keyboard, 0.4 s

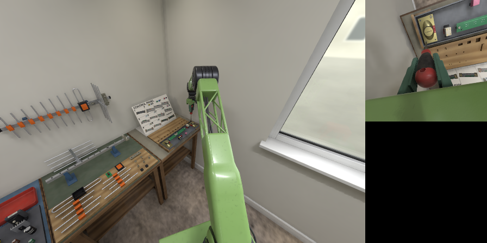R 88 602 1076, 1 100 0, -66 1 -75, 32. Base. Camera 760, 0 56 83, 100 0 0

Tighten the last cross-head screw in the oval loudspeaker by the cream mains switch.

> a1 r6 w1 q1 x31
